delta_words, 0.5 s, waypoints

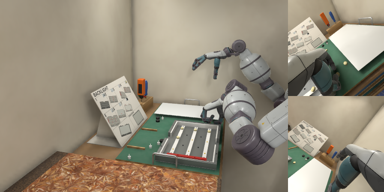R 380 325 1640, -37 93 9, -90 -38 20, 119, tips 21 -14 152, 30 130 154, 6 130 155. L 377 573 1383, 0 100 0, 91 0 -42, 7, tips 24 -39 133, 26 -78 135, 9 -55 92. Base. Camera 599, 0 28 96, 100 1 0

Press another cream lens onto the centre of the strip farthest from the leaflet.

R right 0t500500500i500500500m500500500 L right 1 down 12 tipaway 0t500500500i500501500m500500500 B500500500
